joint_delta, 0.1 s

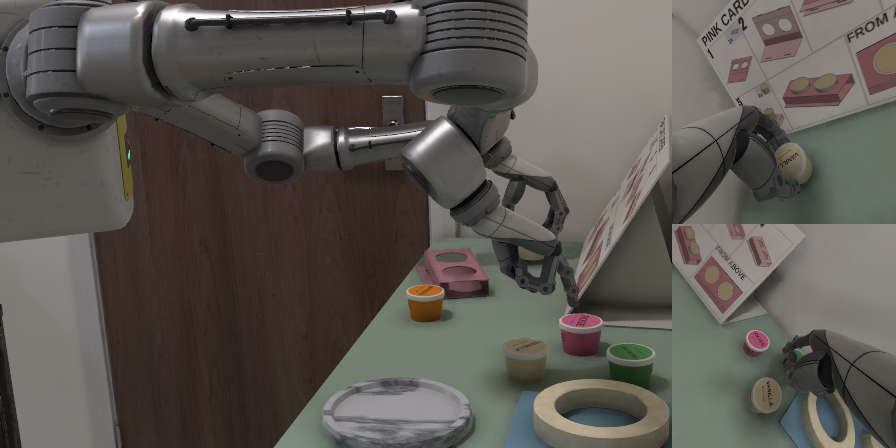R joints 82 52 -93 107 -134 70 -81, 607 -155 896, 0 0 -100, 98 -21 0, 0, tips 27 85 102, 31 118 131, 5 44 71, -11 41 63. L joints 48 29 -29 62 38 -59 12, 832 290 854, 0 0 -100, -98 20 0, 52, tips 13 -15 134, 25 -83 136, 6 -83 135, -11 -76 131. Torso joints 751. Base. Camera 107 -1231 1334, 23 94 -26, 97 -25 -6

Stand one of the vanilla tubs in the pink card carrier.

R500500500501500501501500t500500500m500500499r500500500 L486524515584496442528485t501484498i499509499m500506499r500499500
